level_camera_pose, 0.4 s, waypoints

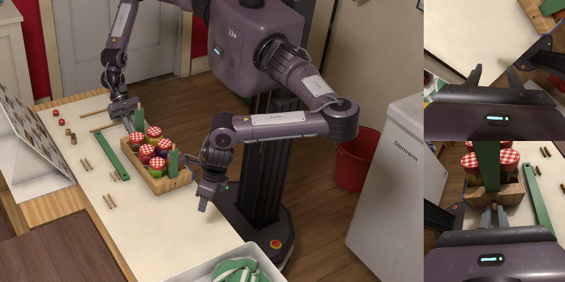R -187 1240 1508, 43 59 -68, -85 0 -53, 15. L 60 1141 1106, -10 98 15, 31 -11 94, 55. Base. Camera 1280, 4 64 77, 100 -7 0
R453810627543559432415500447015 L515785527490598515531489594055 B500500500

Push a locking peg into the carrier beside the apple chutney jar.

R455810625542560432415500447000 L515785526
